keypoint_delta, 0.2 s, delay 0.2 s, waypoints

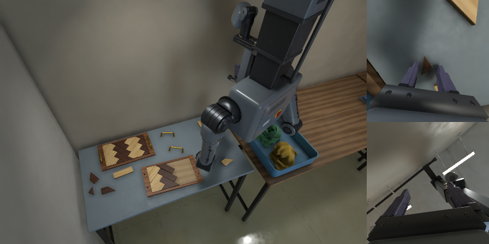R 370 748 1132, -21 -98 4, -69 12 -72, 94. L 258 1278 991, 0 100 0, -99 0 10, 46. Camera 1305, 3 75 66, 100 -4 0

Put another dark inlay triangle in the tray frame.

R500500500501500499500500500 L500505500505500500496500501
